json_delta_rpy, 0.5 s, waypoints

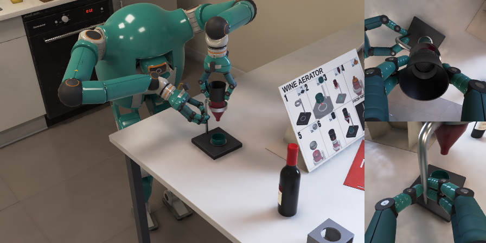R 506 41 89, 66 57 -50, 66 -76 0, 3, tips 0 -11 145, 12 10 146, -12 9 147. L 581 56 218, 0 0 -100, 81 59 0, 49, tips 0 33 145, 12 -33 147, -12 -33 147. Base. Camera 1763 -589 979, -77 33 -54, 43 90 -6

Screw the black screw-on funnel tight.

{"right": {"position": {"x": 0.2, "y": 0.1, "z": 0.1}, "rotation": {"roll": 0.1, "pitch": -0.1, "yaw": 0.0}, "grip": 0.00, "thumb": {"thumb_x": 0.0, "thumb_y": 11.9, "thumb_z": -5.4}, "index": {"index_x": 0.0, "index_y": -11.0, "index_z": -5.0}, "middle": {"middle_x": 0.0, "middle_y": -7.1, "middle_z": -2.4}}, "left": {"position": {"x": 0.5, "y": 0.2, "z": -2.1}, "rotation": {"roll": 0.4, "pitch": -0.1, "yaw": -21.7}, "grip": 0.27, "thumb": {"thumb_x": 0.0, "thumb_y": -9.2, "thumb_z": -1.7}, "index": {"index_x": 0.0, "index_y": 7.7, "index_z": -1.8}, "middle": {"middle_x": 0.0, "middle_y": 7.9, "middle_z": -1.1}}, "base": {"forward": -0.1, "left": -0.2, "turn_left": 0.0}}
